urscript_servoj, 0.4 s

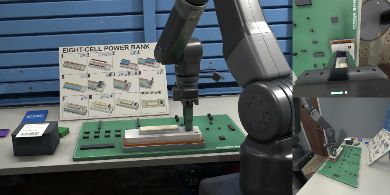R joints -12 37 103 0 40 -64, 477 25 74, 0 0 -100, -97 23 0, 30. Torso joints 474. Camera -613 470 476, 93 -27 -26, -29 -96 -4
servoj([-0.2165, 0.6508, 1.7983, 0.0005, 0.6948, -1.1239])
rq_move(186)
set_torso([0.474])

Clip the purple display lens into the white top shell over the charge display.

servoj([-0.2143, 0.6562, 1.7984, 0.0022, 0.6890, -1.1280])
rq_move(216)
